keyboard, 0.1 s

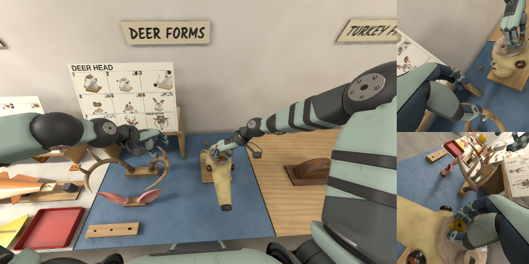R 106 512 300, -2 99 -10, -100 -2 7, 18, tips 13 23 104, 20 55 105, 5 55 105, -8 36 47. L -136 398 271, 24 97 -10, -38 0 -93, 41, tips 13 -13 105, 20 -66 105, 5 -66 105, -8 -34 55. Base. Head -3 48. Camera 750, 0 75 66, 100 0 0

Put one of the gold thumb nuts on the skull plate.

R> e4 x15
